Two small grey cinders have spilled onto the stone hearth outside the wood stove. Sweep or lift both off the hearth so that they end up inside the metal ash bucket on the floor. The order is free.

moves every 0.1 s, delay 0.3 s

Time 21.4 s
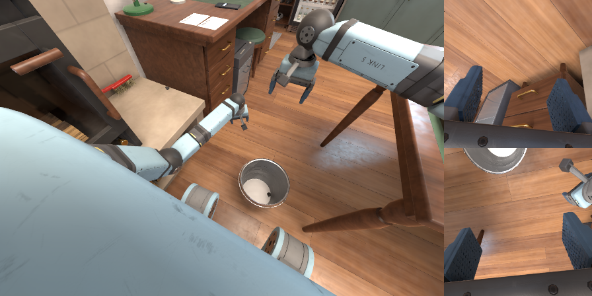C557 R556587356500600500412500547094e622547281 L524663401519594528403522491076e449630314

L460484525504476484500
L460484526504476484500
L459486525504476483500e492504493
L458486526504476483500e482501499
L457488527504477483500e484500500
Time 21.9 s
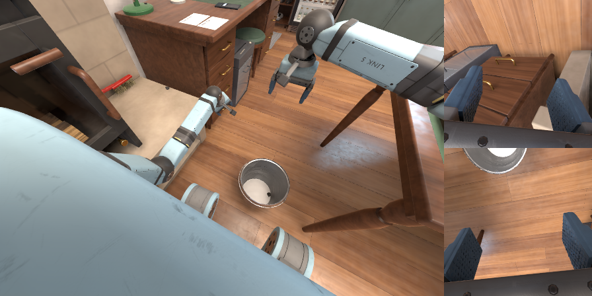C557 R556587356500600500412500547094e622547281 L502653415529584546428551453076e442634307

L456488528505477483500e495501498
L456490528506477483500
L455491528507477484500
L454493529508477484500
L454494529508477483500
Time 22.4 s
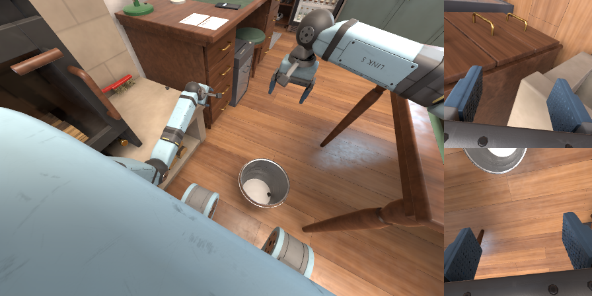C557 R556587356500600500412500547094e622547281 L478645429529570566475572435076e437635306

L456497528508478482500
L457498527507478482500e512494511
L459500525505479481500e513492514
L461501523504480479500e516489517
L464503521503481478500e517487519
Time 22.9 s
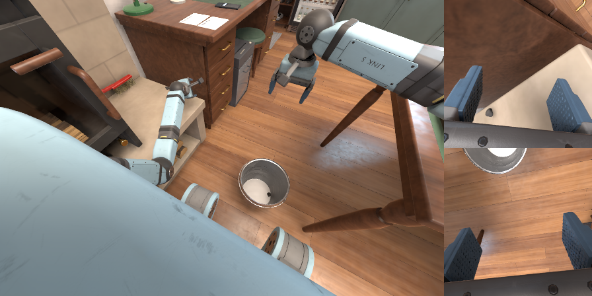C557 R556587356500600500412500547094e622547281 L453642445517551584527580446076e443634307

L465504520502481478500e517484522
L467505519500481478500e517482524
L470506517500481478500e516480525
L472508516499481478500
L473508515499481478500
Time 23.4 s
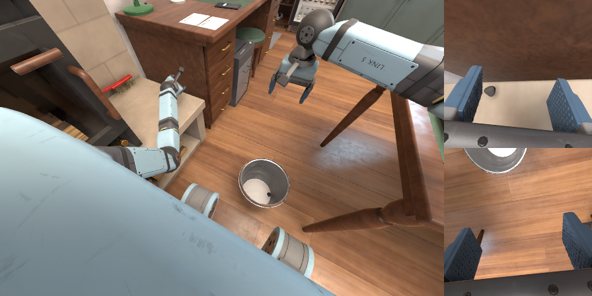C557 R556587356500600500412500547094e622547281 L431643457501541591573562471076e450628317

L474508513499481479500
L476510512498480479500
L479510511498480479500
L483508509498483482500
L491505506498490489500
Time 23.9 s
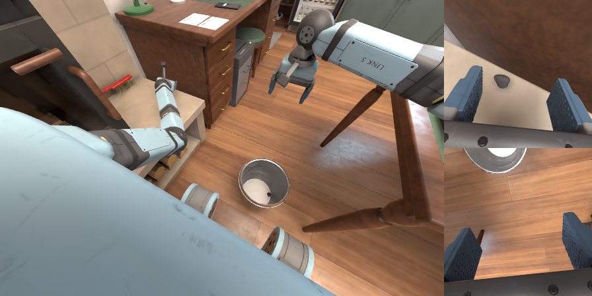C557 R556587356500600500412500547094e622547281 L414647466487544589597525502076e456616332

hold
L501500500500499500500
hold
hold
L499508507
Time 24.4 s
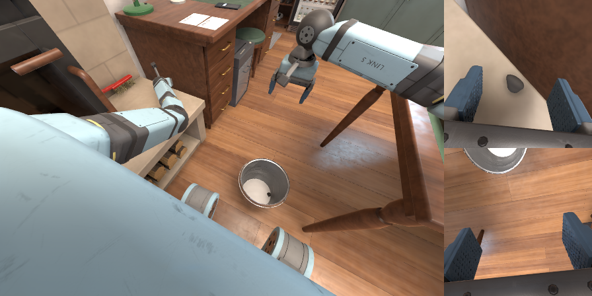C557 R556587356500600500412500547094e622547281 L407650469478551583597500525076e458603343

L497517513
L496520514
L496519512499500501483
L495518509
L499511508
